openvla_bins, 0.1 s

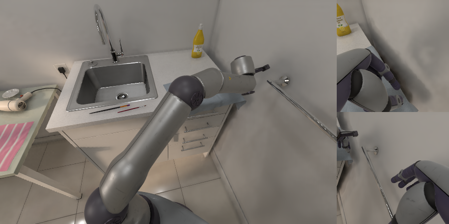R 409 0 289, 0 66 75, 62 -59 52, 106, tips 16 -12 136, 28 115 137, 6 116 138, -18 116 134. L 389 -125 744, 47 60 65, 3 72 -69, 0, tips 17 -38 137, 24 -64 138, 6 -36 98, -11 -31 88. Head 27 49. Camera 1442, 0 -66 -75

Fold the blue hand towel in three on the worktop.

128 128 128 128 128 128 255 128 128 128 128 128 128 128 128 128 128 128 128 122 125 128 128 129 132 0 128 131 128 128 125 128 128 128 128 128 128 128 128 128
